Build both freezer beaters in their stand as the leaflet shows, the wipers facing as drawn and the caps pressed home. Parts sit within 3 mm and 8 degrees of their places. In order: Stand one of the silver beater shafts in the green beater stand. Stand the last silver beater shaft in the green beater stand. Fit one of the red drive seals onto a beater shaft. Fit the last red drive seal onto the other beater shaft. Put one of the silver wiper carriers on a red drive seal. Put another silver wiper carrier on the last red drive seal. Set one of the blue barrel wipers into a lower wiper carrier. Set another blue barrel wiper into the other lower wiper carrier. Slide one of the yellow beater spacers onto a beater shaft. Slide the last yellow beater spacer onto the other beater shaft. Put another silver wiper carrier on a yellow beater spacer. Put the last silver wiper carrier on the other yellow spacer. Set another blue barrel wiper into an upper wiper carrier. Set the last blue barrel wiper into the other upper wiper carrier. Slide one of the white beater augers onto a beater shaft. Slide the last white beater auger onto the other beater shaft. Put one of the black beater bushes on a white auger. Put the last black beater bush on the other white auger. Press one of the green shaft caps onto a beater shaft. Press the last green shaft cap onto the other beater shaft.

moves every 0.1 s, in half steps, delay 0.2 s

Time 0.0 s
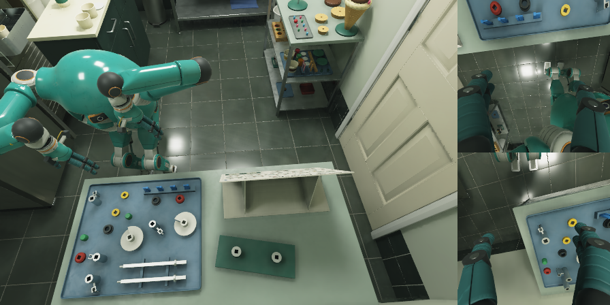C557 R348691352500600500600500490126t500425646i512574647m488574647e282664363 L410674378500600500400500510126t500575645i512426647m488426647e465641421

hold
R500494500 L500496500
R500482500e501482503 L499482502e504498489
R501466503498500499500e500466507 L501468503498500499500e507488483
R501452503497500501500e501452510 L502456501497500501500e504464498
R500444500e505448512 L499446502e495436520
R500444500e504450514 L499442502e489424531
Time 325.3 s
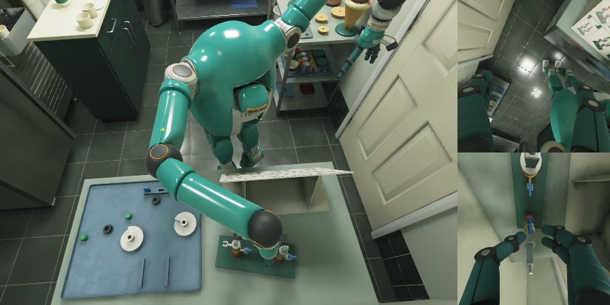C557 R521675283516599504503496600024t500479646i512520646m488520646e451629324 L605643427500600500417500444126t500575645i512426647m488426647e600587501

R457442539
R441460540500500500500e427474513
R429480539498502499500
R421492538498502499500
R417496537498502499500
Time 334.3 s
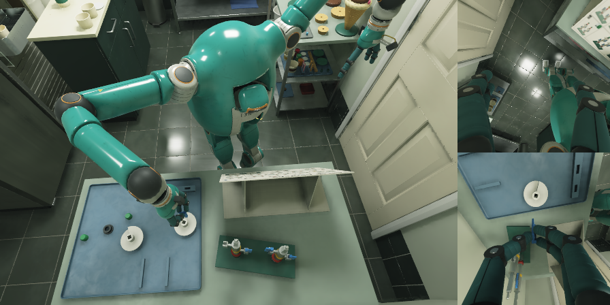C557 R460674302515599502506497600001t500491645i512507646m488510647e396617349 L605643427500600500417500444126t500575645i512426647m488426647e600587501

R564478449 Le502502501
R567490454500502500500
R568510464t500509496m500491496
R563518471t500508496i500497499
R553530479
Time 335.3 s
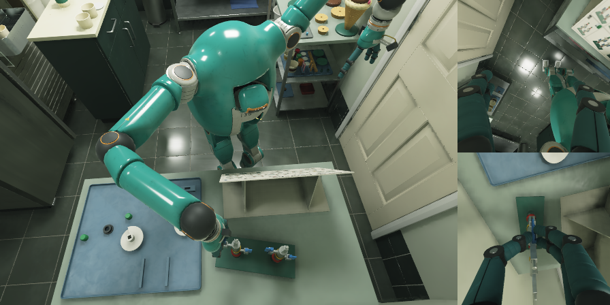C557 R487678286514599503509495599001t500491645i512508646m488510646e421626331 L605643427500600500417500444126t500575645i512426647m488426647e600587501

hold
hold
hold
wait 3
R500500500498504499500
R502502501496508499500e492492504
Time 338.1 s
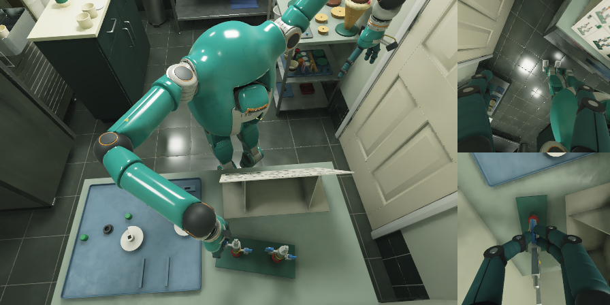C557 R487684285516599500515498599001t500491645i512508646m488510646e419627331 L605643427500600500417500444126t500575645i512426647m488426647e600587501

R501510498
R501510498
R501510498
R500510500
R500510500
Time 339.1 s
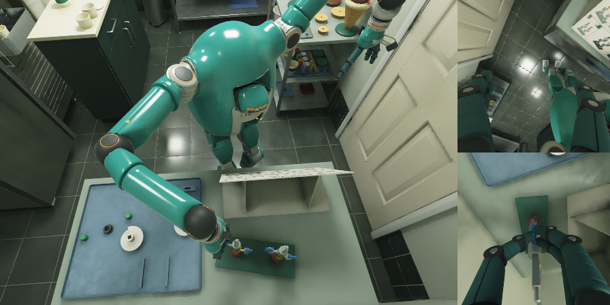C557 R487686285516599500514498599001t500491645i512507646m488510646e419628331 L605643427500600500417500444126t500575645i512426647m488426647e600587501

hold
Rt500507498i500496499m500492497
Rt500502499i500499500m500497499
Rt500499500i500501500m500501500
Rt500498500i500502500m500502500
Rt500497500i500504500m500503500
Rt500496500i500505500m500504500
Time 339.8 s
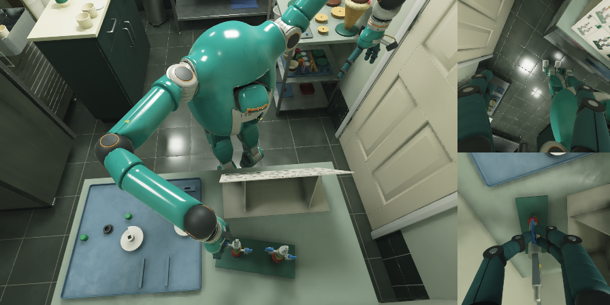C557 R487686285516599500515498599004t500489645i512509646m488511647e419628331 L605643427500600500417500444126t500575645i512426647m488426647e600587501

Rt500491500i500510500m500509500
Rm500507500
hold
Ri500503500
hold
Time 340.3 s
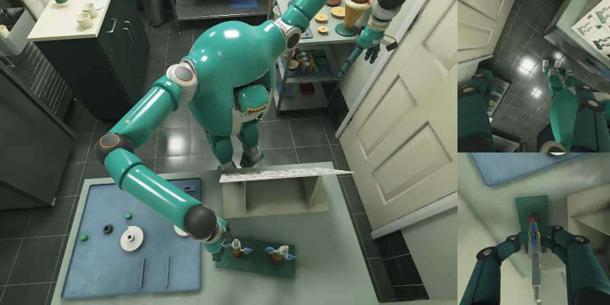C557 R487686285516599500514498599022t500480645i512518646m488519647e419628331 L605643427500600500417500444126t500575645i512426647m488426647e600587501

hold
R500498500
R498492499
R498484499
R498478499
R500478500
R500486500
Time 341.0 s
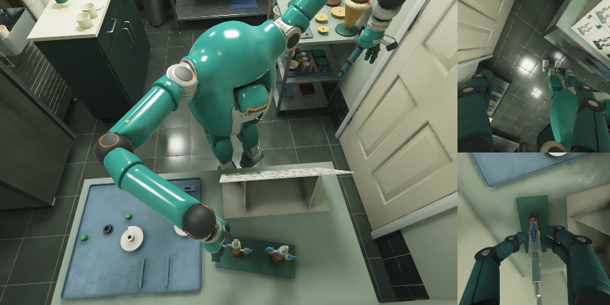C557 R487684285516599500515498599023t500479645i512520646m488520647e419627331 L605643427500600500417500444126t500575645i512426647m488426647e600587501

hold
hold
R491490503
R481480509t500498500i500502500m500502500
R467480519499502502500
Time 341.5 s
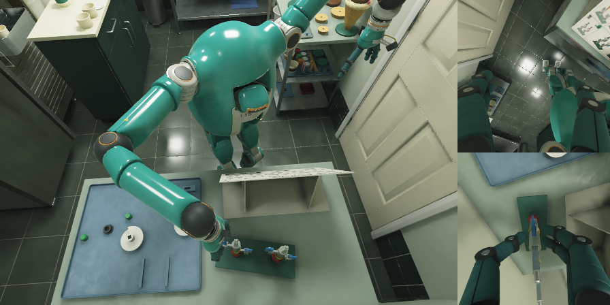C557 R487681285516599500514498599023t500479645i512520646m488520647e418626332 L605643427500600500417500444126t500575645i512426647m488426647e600587501

R454490526501504504500t500496500i500504500m500504500
R442506532500508506500t500496500i500504500m500504500
R434518538500510506500t500496500i500504500m500504500
R431524541500510506500t500495500i500505500m500505500
R433530542500510508500
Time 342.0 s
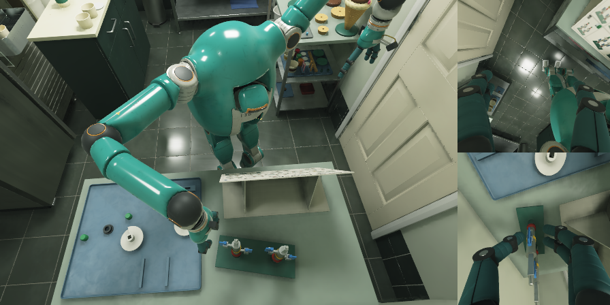C557 R475679292512599498519499598031t500475645i512524646m488524647e406623339 L605643427500600500417500444126t500575645i512426647m488426647e600587501

R443546537501510509500
R453560531502510507500
R455564530502510507500
R455560532502510507500
R455560532505510506500
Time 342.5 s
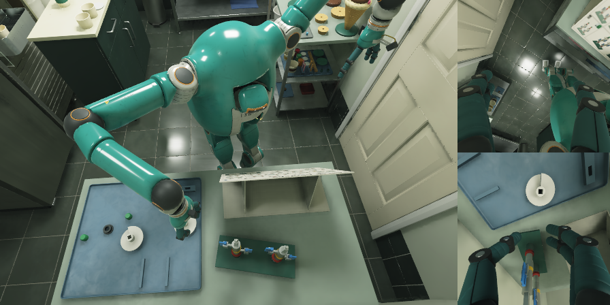C557 R459692302505600498528500596040t500471645i512528646m488528647e396620348 L605643427500600500417500444126t500575645i512426647m488426647e600587501

R454564528503510505500
R467564517501506504500
R487560509501502503500
R497550503
R500536500
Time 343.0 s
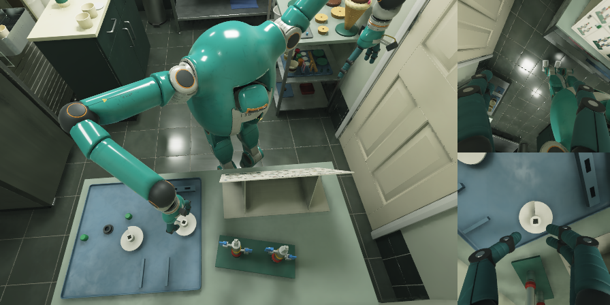C557 R448709309500600500535500594040t500471645i512528646m488528647e394622350 L605643427500600500417500444126t500575645i512426647m488426647e600587501

R501518498
R500506500
hold
hold
hold
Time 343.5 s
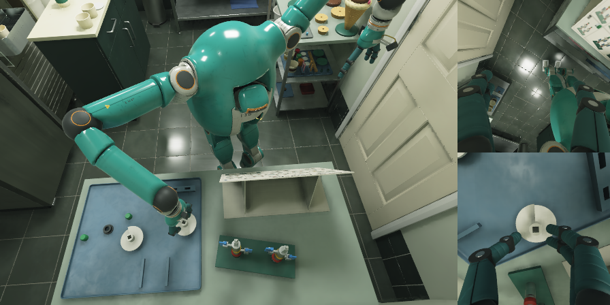C557 R448715309500600500536500593040t500471645i512528646m488528647e394624349 L605643427500600500417500444126t500575645i512426647m488426647e600587501

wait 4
R499504502
R501510503
R501514503
R499516502
R499518502
R501520503
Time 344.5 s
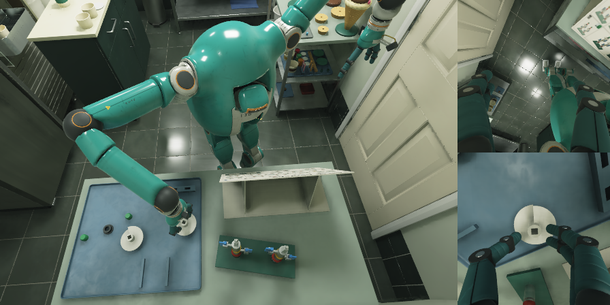C557 R448718309500600500536500593040t500471645i512528646m488528647e395625348 L605643427500600500417500444126t500575645i512426647m488426647e600587501

R502518501
R500514500
hold
hold
R500500500t500504500i500496500m500496500
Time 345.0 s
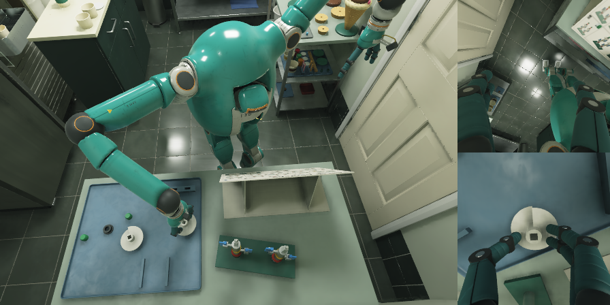C557 R448722310500600500536500593040t500471645i512528646m488528647e395626347 L605643427500600500417500444126t500575645i512426647m488426647e600587501

Rt500505500i500495500m500495500
Rm500495500
Rt500505500i500495500m500495500
Rt500505500i500495500m500495500
Rt500505500m500495500
Rt500505500i500495500m500495500
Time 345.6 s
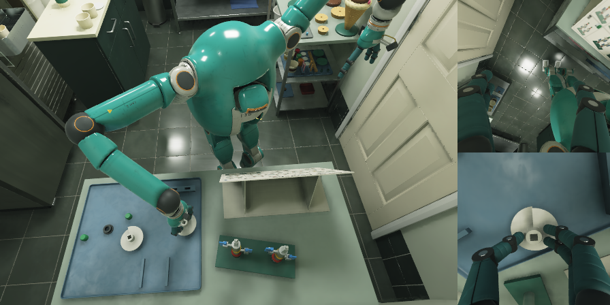C557 R448722310500600500536500593028t500477645i512522646m488522647e395626347 L605643427500600500417500444126t500575645i512426647m488426647e600587501

Rt500505500i500495500m500495500
Rt500499500m500495500
Rt500501500i500499500m500499500
Rt500510496i500495498m500494497
Rt500519492i500490496m500489495
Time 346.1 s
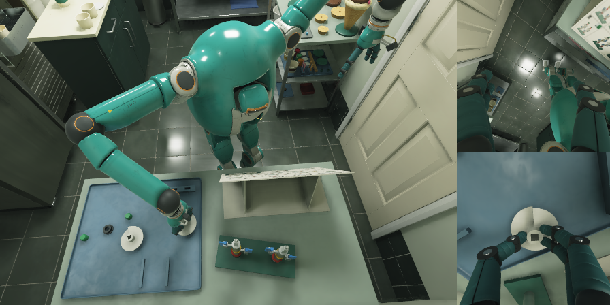C557 R448722310500600500536500593020t500480646i512517647m488517647e395626347 L605643427500600500417500444126t500575645i512426647m488426647e600587501

Rt500523490i500485494m500484494
Rt500521491m500484494
Ri500485494m500483493
Rt500519491
hold
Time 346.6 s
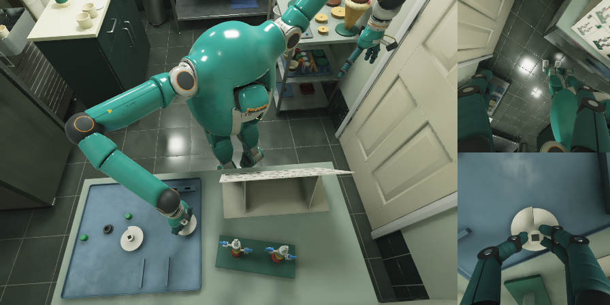C557 R448722310500600500536500593016t500484645i512516646m488517646e395626347 L605643427500600500417500444126t500575645i512426647m488426647e600587501

hold
R500484500
R498466499
R498446499
R502434501
R512424495500498500500
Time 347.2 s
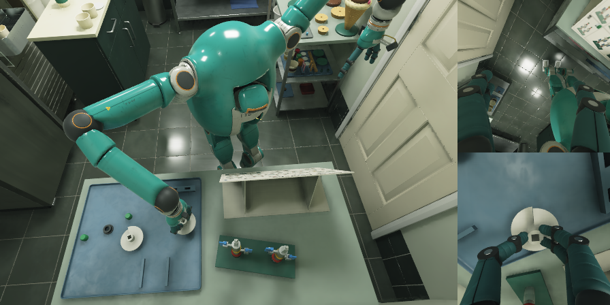C557 R448715310500600500536500593016t500484645i512516646m488517646e394623349 L605643427500600500417500444126t500575645i512426647m488426647e600587501

R525420493500494500500
R536418490500492500500
R541418488502492501500
R544420486502492501500e523494480
R544422486500492500500
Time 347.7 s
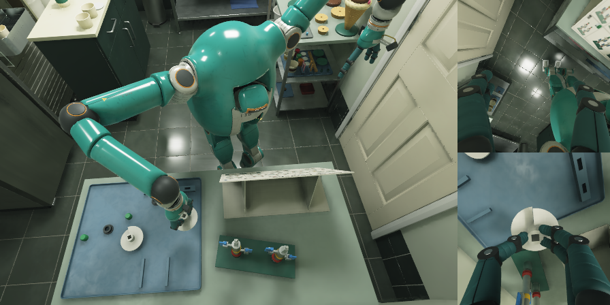C557 R455693308500600500531500595016t500484645i512516646m488517646e395620350 L605643427500600500417500444126t500575645i512426647m488426647e600587501

R541420488500490500500
R541420490500490500500
R548428488500492500500
R557438486502492501500
R568446483504492499500
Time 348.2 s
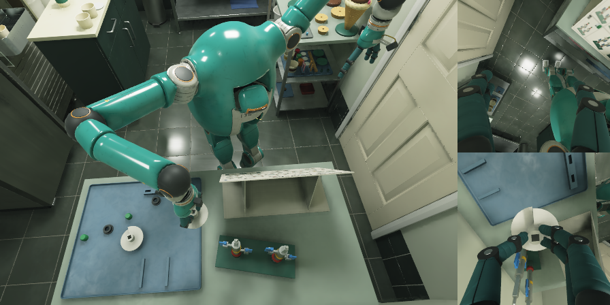C557 R467672304500600500523500597016t500484645i512516646m488517646e403619343 L605643427500600500417500444126t500575645i512426647m488426647e601588501

R577452482504494499500
R579456482504494499500
R579458482504494499500
R577460482503494499500e582488473
R577466482503494499500
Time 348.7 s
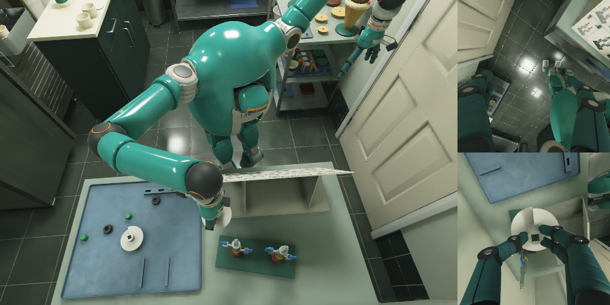C557 R487658300501600505516495599016t500484645i512516646m488517646e423619331 L605643427500600500417500444126t500575645i512426647m488426647e601588501

R580480485
R586500487
R588506485
R590506486
R590506486
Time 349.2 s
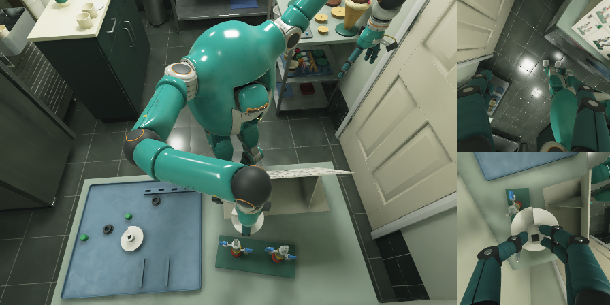C557 R510654295501600506514494599015t500484645i512516646m488517646e447618326 L605643427500600500417500444126t500575645i512426647m488426647e600587501

R590508486
R583514490
R571518493
R554516496
R537512497
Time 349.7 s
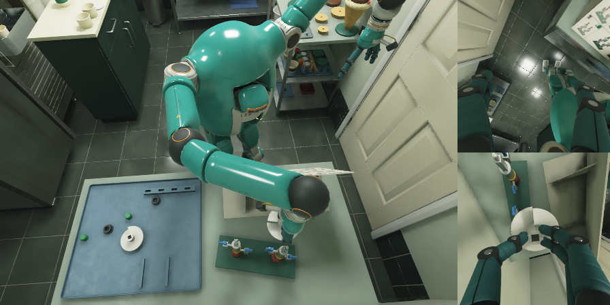C557 R533657292501600506514493599015t500484645i512516646m488517646e473619329 L605643427500600500417500444126t500575645i512426647m488426647e600587501

R518506497
hold
R500500500
hold
hold
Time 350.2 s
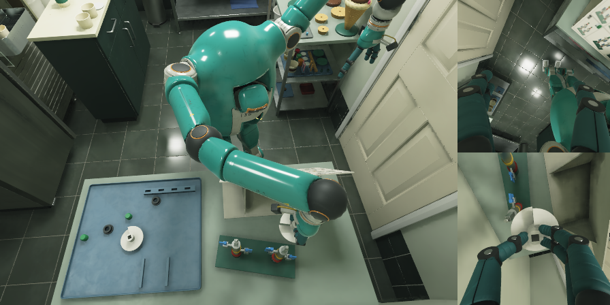C557 R538659292501600506514494599015t500484645i512516646m488517646e479620330 L605643427500600500417500444126t500575645i512426647m488426647e600587501

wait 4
R497498495
R494498486
R490500478500502500500t500518492i500484493
R487500475
R484500470500502500500
R483500466500504500500
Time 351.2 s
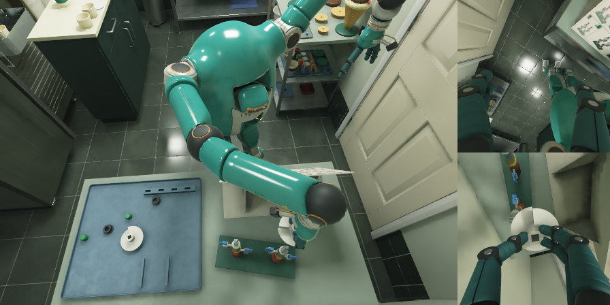C557 R536659288501600506514494599015t500484645i512516646m488517646e480620331 L605643427500600500417500444126t500575645i512426647m488426647e600587501

R485500466
R488500471498502499500
R493504477
R492506485e559498533
Re542500526
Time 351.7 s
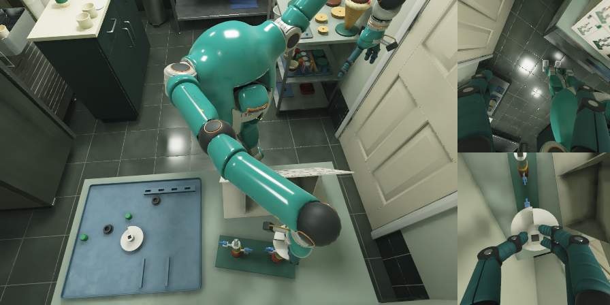C557 R532659280502600506517494598015t500484645i512515646m488517646e490619336 L605643427500600500417500444126t500575645i512426647m488426647e600587501

hold
hold
hold
hold
hold
